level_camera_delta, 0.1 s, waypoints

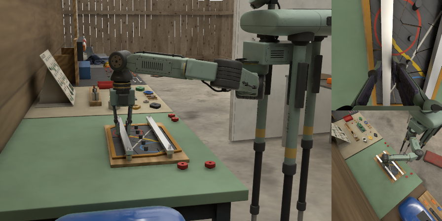R -152 376 1324, 0 100 -1, 98 0 20, 22. Base. Camera 428, 0 22 97, 100 0 0

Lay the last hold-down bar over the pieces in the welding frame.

R498500497501498499479 B500500500
